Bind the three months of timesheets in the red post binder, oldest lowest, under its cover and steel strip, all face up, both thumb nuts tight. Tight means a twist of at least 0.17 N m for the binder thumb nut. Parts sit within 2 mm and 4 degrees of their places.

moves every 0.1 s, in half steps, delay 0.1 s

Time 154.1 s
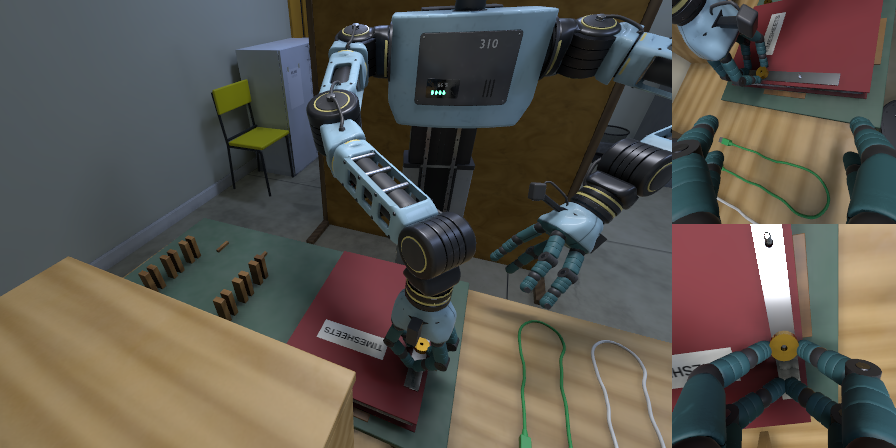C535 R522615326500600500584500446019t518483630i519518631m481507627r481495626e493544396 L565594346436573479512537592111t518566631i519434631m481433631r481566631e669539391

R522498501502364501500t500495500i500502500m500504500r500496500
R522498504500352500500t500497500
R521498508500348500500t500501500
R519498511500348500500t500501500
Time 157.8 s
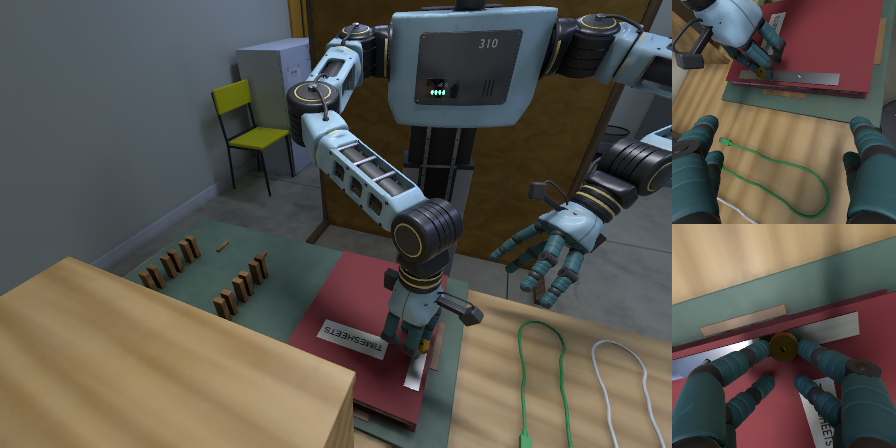C535 R521615334500600500430500429020t518482631i519518631m481515629r481486630e483540398 L565594346436573479512537592111t518566631i519434631m481433631r481566631e669539391

R521498508499652502500i500464478m500477485r500522485
R522498504499652502500t501523489i500467481m500481488r500519488
R521498498497652500500t501521491i500469483m500483490r500517490
R519498494498652499500i500470484m500484491r500516491
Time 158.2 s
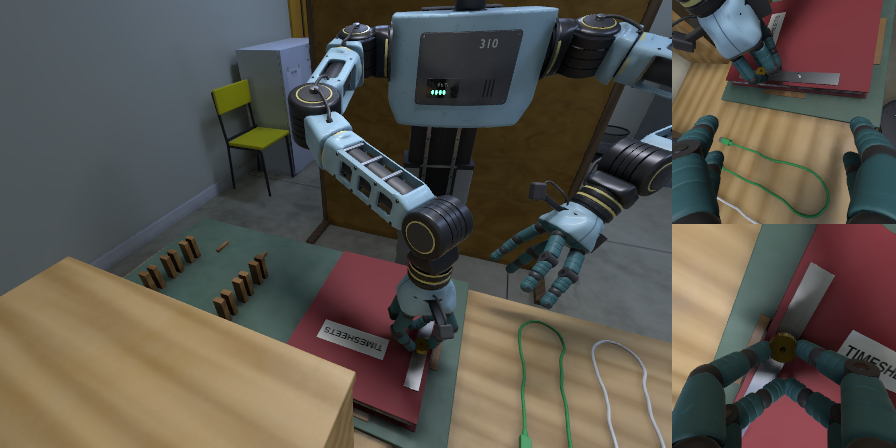C535 R525615335499600500400499505017t518483630i519516630m481505626r481495626e484541397 L566594346436573479512537592111t518566631i519434631m481433631r481566631e669539391

R517498487498652499500t500520492i500471485m500485492r500515492
R513498485500652500500t500519492i500472486r500514492
R508498481500652500500t500519493i500473487m500486493r500513493
R505498479499652502500t500518493i500474487m500487493
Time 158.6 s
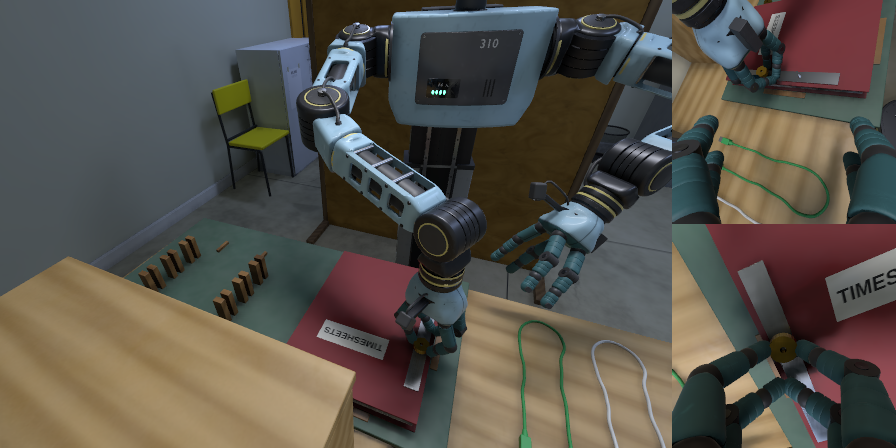C535 R528615333500600500437500578018t518483630i519517631m481506627r481495626e488542396 L566594346436573479512537592111t518566631i519434631m481433631r481566631e669539391

R498498479497652500500t500517494i500475488m500488494r500512494
R494498478497652500500t500516494i500476489m500489495r500510495
R490498480497652500500t501515495i500478490m500491496r500509496
R484498481500652500500t501514495i500479491m500492496r500507496
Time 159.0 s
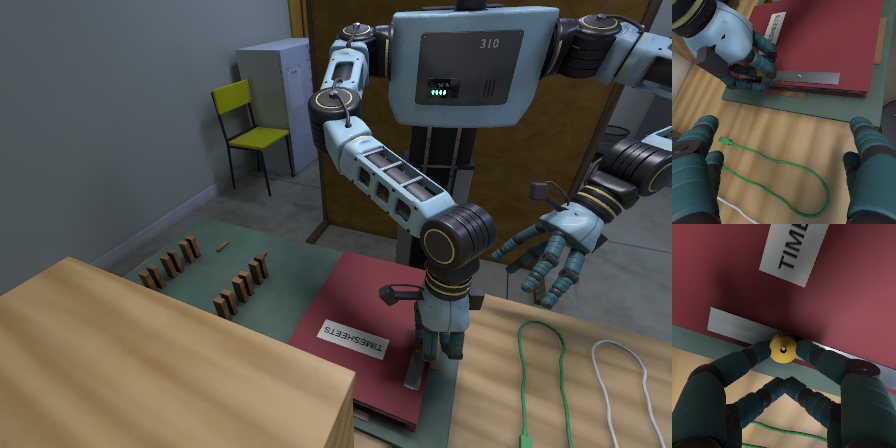C535 R529615329500600500516500599018t518483630i519517631m481506627r481495626e493543395 L566594346436573479512537592111t518566631i519434631m481433631r481566631e669539391

R479498485500652500500t501512496i500481492m500494497r500506497
R477500488500650500500t500511496i500483493m500496498r500504498
R475500494499650502500t500510497i500484494m500498499r500503499
R473500500499650502500t500509497i500485494m500498499r500502499
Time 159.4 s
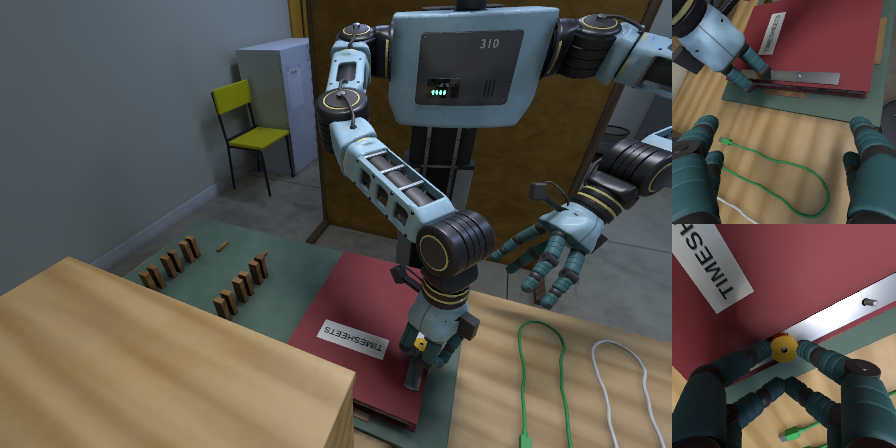C535 R527615326500600500585500553018t518483630i519518631m481506627r481494627e496543395 L566594346436573479512537592111t518566631i519434631m481433631r481566631e669539391

R472498505500652500500t500508498i500485495m500499500r500501500
R471498509500652500500i500486495
R475500511500644500500r500501500
R482500512500604500500t501507498i500487496m500500499r500499500
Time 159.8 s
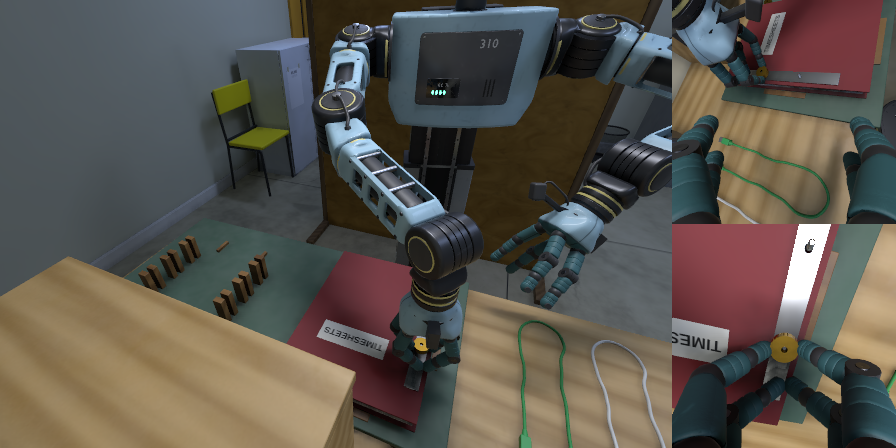C535 R523615325500600500596500473019t518483631i519518631m481508628r481494627e494544395 L566594346436573479512537592111t518566631i519434631m481433631r481566631e669539391

R489500509500552500500t500505498i500491497m500501500
R500498503500478500500t500501500i500497499m500501500
R510500497500416500500t500499500i500501500
R518498496500376500500t500496500i500502500m500503500r500497500
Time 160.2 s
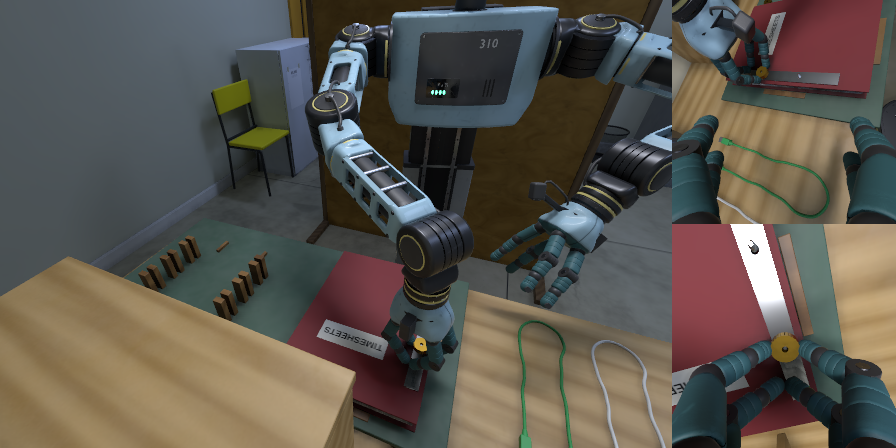C535 R521615326500600500579500438020t518483631i519519631m481508628r481493627e492544396 L566594346436573479512537592111t518566631i519434631m481433631r481566631e669539391

R521498498500358500500t500494500i500504500m500505501r500495501
R522498504500352500500t500494500i500504499m500510502r500489502
R523498509500350500500t500498500i500502499m500510502r500489502
R521498512500348500500i500500499m500509502r500490502
